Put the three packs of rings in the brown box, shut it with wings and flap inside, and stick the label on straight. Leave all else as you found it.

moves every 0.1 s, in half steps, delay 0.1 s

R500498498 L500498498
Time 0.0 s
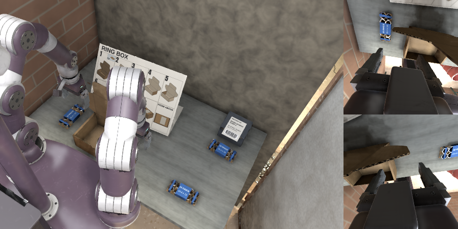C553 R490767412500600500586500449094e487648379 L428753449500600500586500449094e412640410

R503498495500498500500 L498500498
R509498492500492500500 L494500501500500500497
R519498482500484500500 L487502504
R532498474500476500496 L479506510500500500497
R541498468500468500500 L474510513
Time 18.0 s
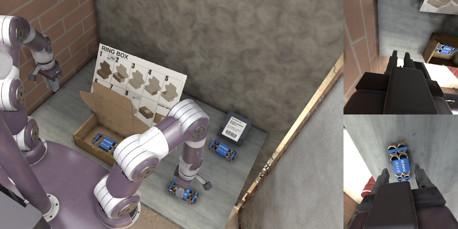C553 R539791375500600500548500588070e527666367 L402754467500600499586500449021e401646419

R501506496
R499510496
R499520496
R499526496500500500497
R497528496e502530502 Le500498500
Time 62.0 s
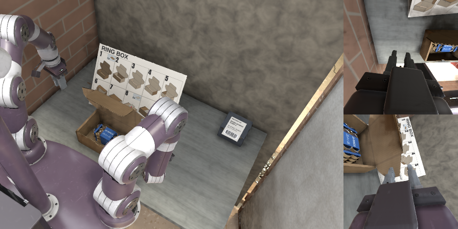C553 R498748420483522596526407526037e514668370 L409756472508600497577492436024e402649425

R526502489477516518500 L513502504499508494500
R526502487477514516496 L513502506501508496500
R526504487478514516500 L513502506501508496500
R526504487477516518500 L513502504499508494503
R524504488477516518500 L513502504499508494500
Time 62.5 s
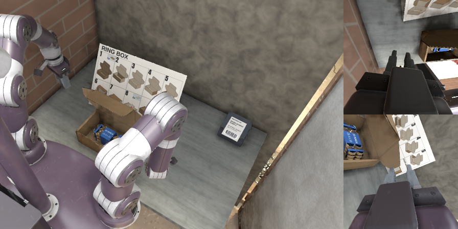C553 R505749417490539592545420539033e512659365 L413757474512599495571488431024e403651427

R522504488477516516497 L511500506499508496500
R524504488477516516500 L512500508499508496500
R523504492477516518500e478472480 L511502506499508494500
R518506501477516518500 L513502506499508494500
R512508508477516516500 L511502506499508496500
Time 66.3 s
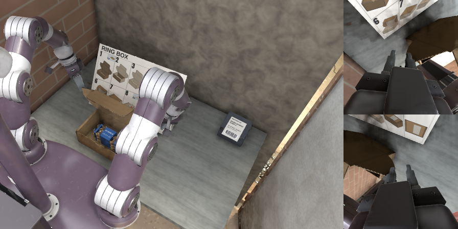C553 R510762428471594518596528511030e507652381 L429762476529594482537472412030e406659436

R494500489 L494498489
R494500487 L494498487
R494500487 L492498487
R494498489 L494498489
R494498489 L496498489
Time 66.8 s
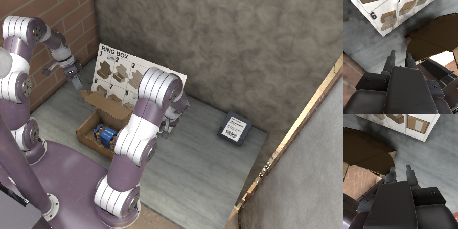C553 R509762425471594518596527511030e507651380 L428762473530594482537472412030e406658435

R494498489 L496498487
R492498489 L494498487
R492498487 L494498487
R492498487 L496498487
R492498489 L496498487
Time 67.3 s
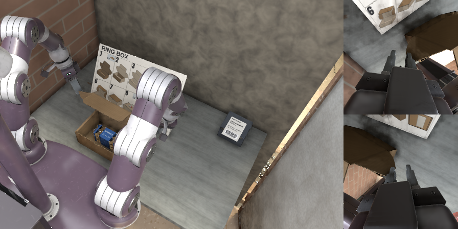C553 R507762423471594518596527511030e506650379 L426762471529594483537472412030e405657433

R492498489 L496498487
R490498490 L498498486
R488496490 L498498486
R488496492500502502500 L498498486
R491496494 L499498486
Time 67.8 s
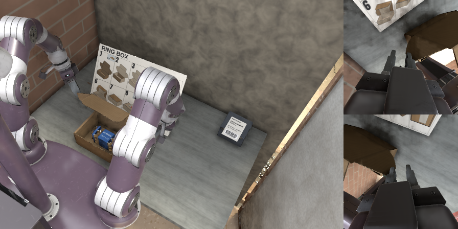C553 R506762421471594517596527511029e505648378 L425762469529594483537472411029e404656432

hold
R496498499
hold
hold
hold
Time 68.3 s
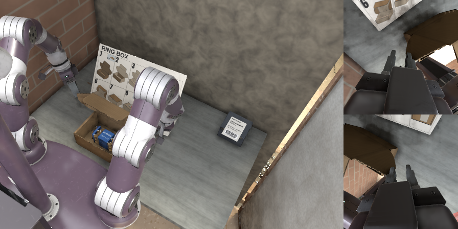C553 R505762420471594517596527510029e505648377 L425762467529594483537472411029e404656431

R495496497 L501498492
R493496495 L500498490
R488498492 L499498484
R486498488 L498498480
R483498487 L498498480
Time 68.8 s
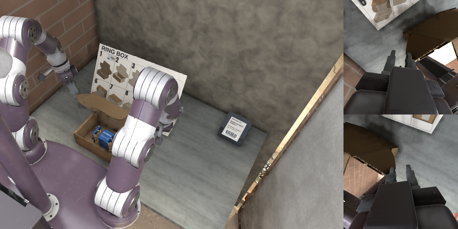C553 R503762419471594517596528510030e504648377 L424762465529594483537472411029e404655430

R481498487 L500498480e499492496
R482498489 L502498479e501490494
R482498491 L502496479e501492492
R484498491 L502496477e500494490
R484498491 L502496477e500494490
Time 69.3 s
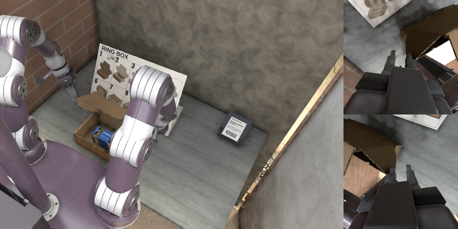C553 R499762416471594518596528510030e502646376 L425762461529594483537472412030e404653428

R482498491 L502496477e503494491
R480498491 L504496479e503494491
R481498493 L504498479e503496491
R481498495500498500506 L506498479500502500506e503496491
R485500495 L505500481e503496495
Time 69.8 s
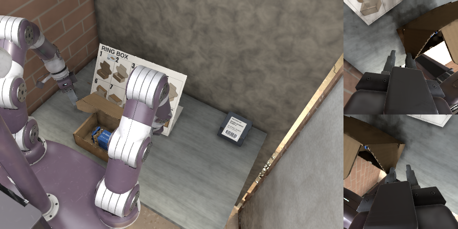C553 R494762415471594518596528510030e499645376 L425761456529594483537472412030e404651425

R487504494502496500504 L501504484502504498505
R491506494502496500500 L500506488502504498500
R495504495502496500500 L501506492500504500500
hold
hold
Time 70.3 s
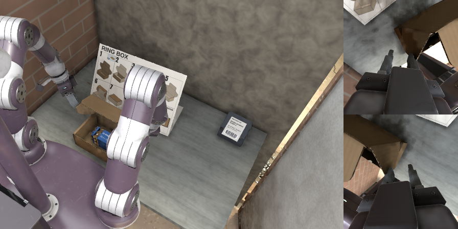C553 R492763414471594518595527513040e498646377 L426763453529594483534473410040e405651425

hold
R500500498502496500500 L502500498502504498500
R498500500504490499505 L502500498504508497505
R499500504506482499500 L504500499506514497500
R499500506508476497510 L506500501508520497504
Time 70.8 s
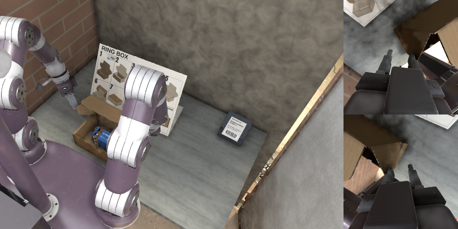C553 R492763414471594518595527517040e498646377 L426763453530594482531473409045e405651425

R499500506509474496500 L509500503508522497500
R499500508511474496504 L511498502508522497504
R497500509511472496500 L510498500507524495500
R498498511511472496504 L510498500507524495505
R496498511509472496500 L510498500507524495500
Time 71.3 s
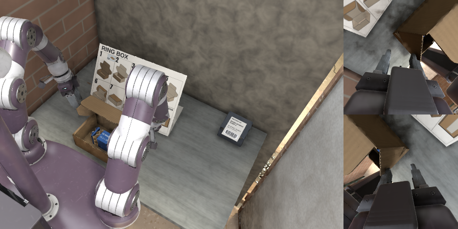C553 R492763417469593519589521541053e499647378 L428763454529594482511478403053e406652425

R496498511511472496504 L513498502509524494504
R496498513511474496500 L513498502509522494500
R494498513511474496504 L512498500508522497504
R495498515511474496500 L514498499508524497500
R492498514511472496500 L516498499507524495500
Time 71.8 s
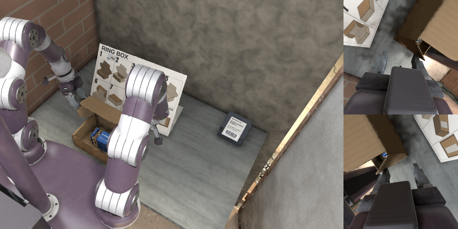C553 R490763421467592519574512566066e499648380 L431763455529594482487486402066e407652425

R492496514511472496500 L516498499509522494500
R490496514511474496500 L516498497509522494500
R488496512511474496500 L513496496507524495500
R488494510513474496503 L513496496507524495503
R488494510513474496500 L515496493508524497503
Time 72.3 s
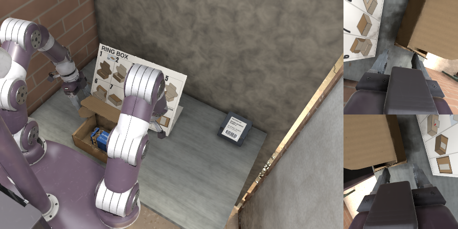C553 R488762424466592520555503584066e498649381 L435763455529594482464493407066e409653425

R488494510513474496500 L515496493509522496500
R487492508511472496500 L515496493509522494500
R487492506511474496500 L513496492507524495496
R487494504513474496500 L513496492507524495500
R489494504513474496497 L511494492507524495497
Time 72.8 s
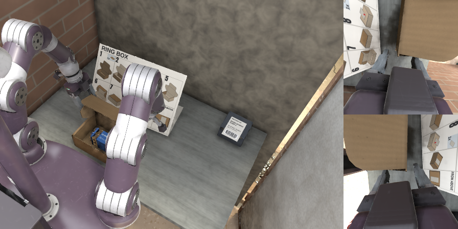C553 R485761427464591521535492593069e496649381 L439762454529594483447501415065e411652423

R489494504511474496500 L510494490507522495500
R487494504511474496500 L508494488507522495497
R486494502511474496500 L508496488507522495500
R488494502511476496500 L508496490507522495500
R492496499509482496500 L507496493506516497500
